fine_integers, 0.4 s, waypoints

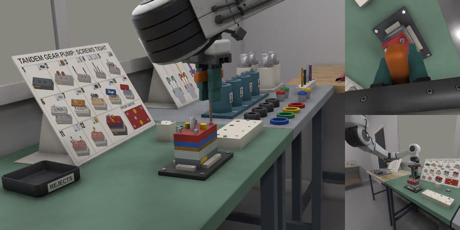R 621 -262 994, 0 0 -100, -71 71 0, 21. Base. Camera 612 724 1169, 10 -97 -21, -99 -8 -6
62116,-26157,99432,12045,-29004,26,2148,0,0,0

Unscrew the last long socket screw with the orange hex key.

62153,-26182,100454,4965,-31019,12,6,34,1,-1
